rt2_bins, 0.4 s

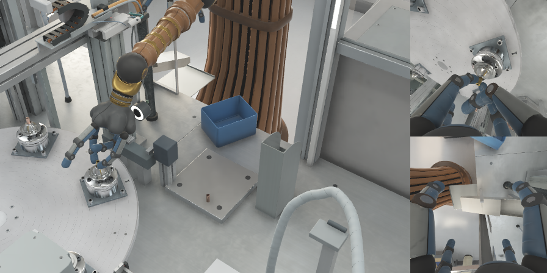R 408 -1 323, 0 0 -100, 66 -75 0, 195, tips 0 -110 179, 109 0 179, 0 109 179, -109 0 179. L 1030 248 250, 53 -7 -85, -84 12 -53, 58, tips 0 -32 131, 14 0 180, 0 -110 179, -13 0 180. Camera 1673 1117 1280, -59 -45 -67, -60 80 -1

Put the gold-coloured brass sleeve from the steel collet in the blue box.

0 128 128 128 128 128 128 0 128 128 128 128 128 128 128 128 128 128 128 128 128 128 134 128 128 128 179 128 128 128 126 128 127 128 128 128 129 128 127
